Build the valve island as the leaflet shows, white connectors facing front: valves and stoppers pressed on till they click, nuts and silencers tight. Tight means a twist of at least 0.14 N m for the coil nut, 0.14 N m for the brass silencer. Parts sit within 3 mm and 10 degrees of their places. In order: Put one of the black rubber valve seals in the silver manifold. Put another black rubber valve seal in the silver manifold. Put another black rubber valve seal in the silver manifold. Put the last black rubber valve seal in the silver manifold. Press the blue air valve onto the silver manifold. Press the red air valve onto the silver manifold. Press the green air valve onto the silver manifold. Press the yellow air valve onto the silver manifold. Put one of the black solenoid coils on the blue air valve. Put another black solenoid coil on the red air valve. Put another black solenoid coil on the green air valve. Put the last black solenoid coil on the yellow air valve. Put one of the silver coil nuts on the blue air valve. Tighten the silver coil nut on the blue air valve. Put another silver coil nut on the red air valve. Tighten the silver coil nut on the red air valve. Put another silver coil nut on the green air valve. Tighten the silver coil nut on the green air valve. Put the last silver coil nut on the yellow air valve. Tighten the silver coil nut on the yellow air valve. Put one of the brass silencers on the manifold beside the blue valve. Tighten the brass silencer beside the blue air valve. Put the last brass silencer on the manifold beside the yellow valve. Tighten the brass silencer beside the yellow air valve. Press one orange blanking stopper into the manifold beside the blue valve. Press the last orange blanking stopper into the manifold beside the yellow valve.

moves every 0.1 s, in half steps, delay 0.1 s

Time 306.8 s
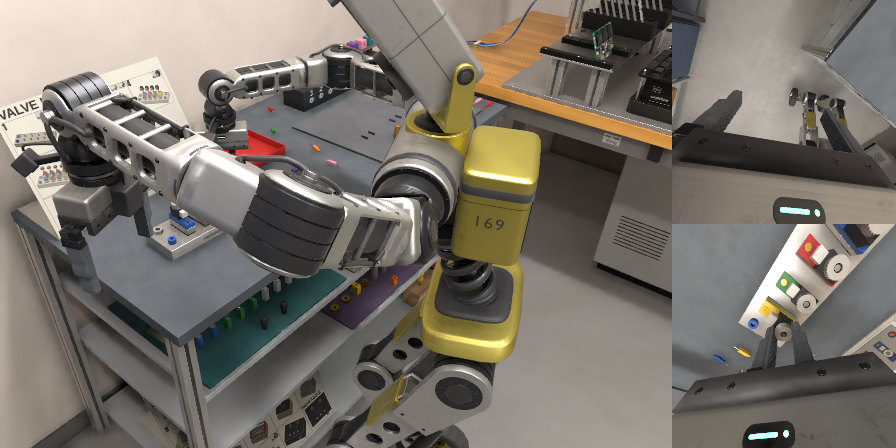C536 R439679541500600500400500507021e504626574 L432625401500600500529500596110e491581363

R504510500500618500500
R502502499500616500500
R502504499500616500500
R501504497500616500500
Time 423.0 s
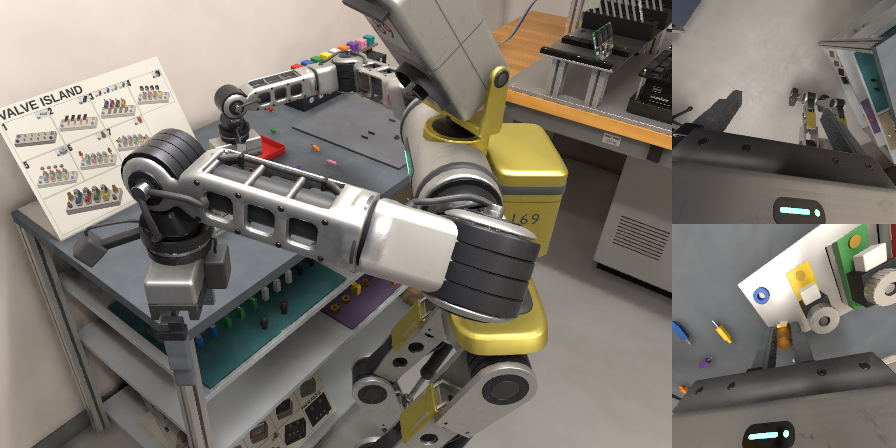C536 R444692553500600500405500468021e509632583 L464625367500600500499500600110e532581348

R499500498500616500500
R499500498498616501500
R499500498498614501500
R499500498500614500500
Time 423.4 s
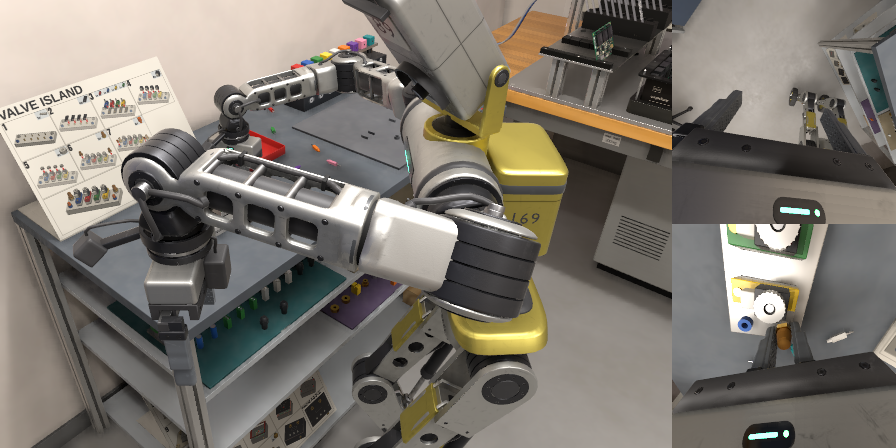C536 R444692553500600500410500544021e509632583 L464625367500600500499500600110e532581348

R499500498500616500500
R499500498500616500500
R499500498500616500500
R500500500501616502500e501494502
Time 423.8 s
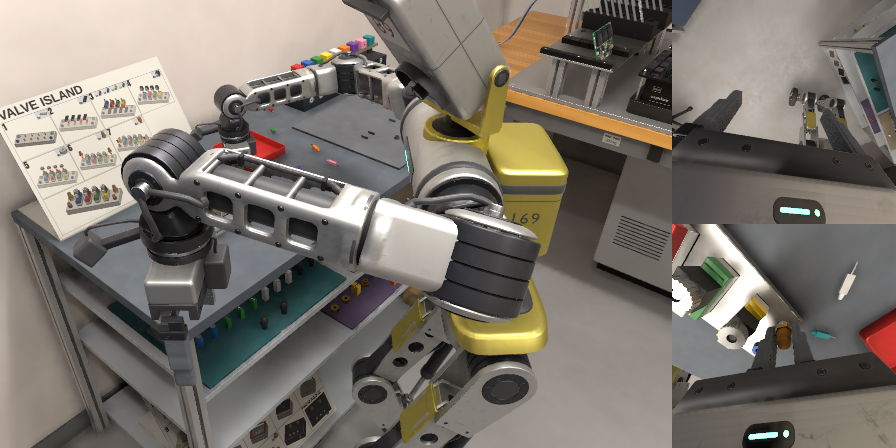C536 R444692553500600500476500597021e509633583 L464625367500600500499500600110e532581348

R500500500501614502500
R498500501500614500500
R500500500500616500500
R500500500500616500500
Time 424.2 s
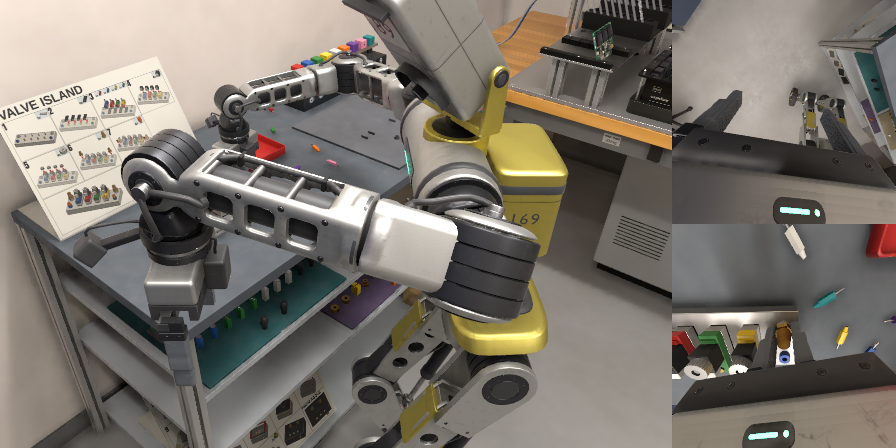C536 R444692553500600500568500574021e509634583 L464625367500600500499500600110e532581348

R500500500500616500500
R500500500500612500500
R500500500500570500500
R500500500500526500500
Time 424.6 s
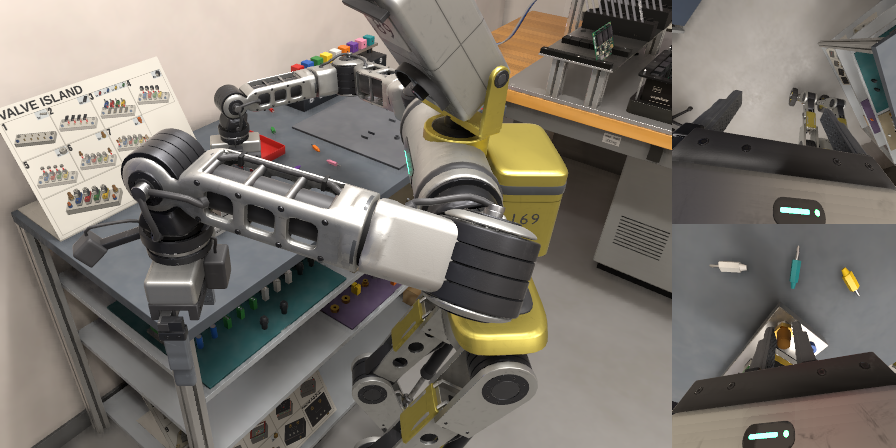C536 R444692553500600500600500508024e510634583 L464625367500600500499500600110e532581348

hold
hold
R500500500500500500515
R500500500500500500508
